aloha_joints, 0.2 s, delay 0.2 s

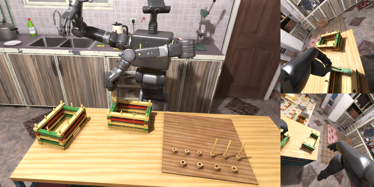R joints 147 76 -86 101 -85 114 -148, 310 -428 503, 0 0 -100, 99 -14 0, 96, tips 15 -12 123, 21 106 124, 4 106 125, -13 107 122, -28 104 102. L joints 109 8 -102 89 87 -49 36, 462 -134 237, 0 -1 -100, -63 78 -1, 0, tips 15 -37 124, 24 -51 126, 6 -51 125, -10 -41 64, -21 -39 58. Torso joints 350. Base. Camera 1331 257 806, -82 -21 -54, -26 97 2
[1.899, 0.144, -1.777, 1.557, 1.526, -0.855, 0.632, 0.00, 0.015, -0.037, 0.124, 0.024, -0.051, 0.126, 0.006, -0.051, 0.125, -0.010, -0.041, 0.064, -0.021, -0.039, 0.058, 2.559, 1.327, -1.495, 1.771, -1.483, 1.987, -2.578, 1.00, 0.015, -0.012, 0.123, 0.021, 0.106, 0.124, 0.004, 0.106, 0.125, -0.013, 0.107, 0.122, -0.028, 0.104, 0.102, 0.350, 0.000, 0.000, 0.000]

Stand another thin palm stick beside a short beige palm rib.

[1.889, 0.143, -1.784, 1.561, 1.507, -0.845, 0.645, 0.00, 0.015, -0.039, 0.124, 0.024, -0.050, 0.125, 0.006, -0.050, 0.125, -0.010, -0.041, 0.064, -0.021, -0.039, 0.058, 2.559, 1.329, -1.496, 1.770, -1.483, 1.986, -2.581, 1.00, 0.015, -0.012, 0.123, 0.021, 0.106, 0.124, 0.004, 0.106, 0.125, -0.013, 0.107, 0.122, -0.028, 0.104, 0.102, 0.350, 0.000, 0.000, 0.000]
